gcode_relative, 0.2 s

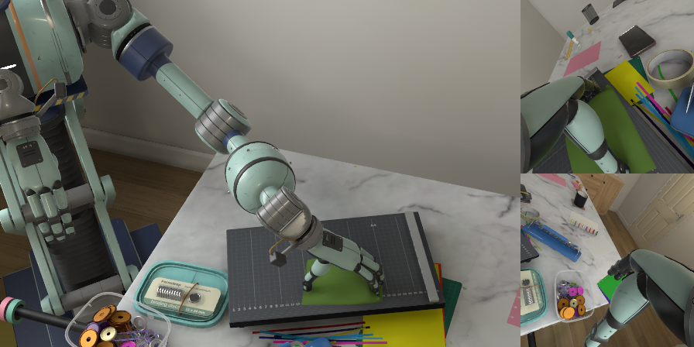R 514 11 1047, 0 0 -100, 100 0 0, 96, tips 15 -12 123, 21 106 124, 4 106 125, -13 107 122. L 708 443 806, -1 1 -100, -49 -87 -1, 96, tips 15 14 120, 21 -112 119, 4 -113 120, -12 -112 119. Camera 1459 49 1891, -69 24 -68, 39 92 -8

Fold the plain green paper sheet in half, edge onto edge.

T2 G91 G1 X0.0 Y0.0 Z0.0 A0.0 B0.0 C0.0 S93.2
T2 M100 (thumb) 0.0 -1.0 0.4
T2 M100 (index) 0.0 1.5 1.1
T2 M100 (middle) 0.0 2.2 1.1
T2 M100 (ring) 0.1 1.9 0.9
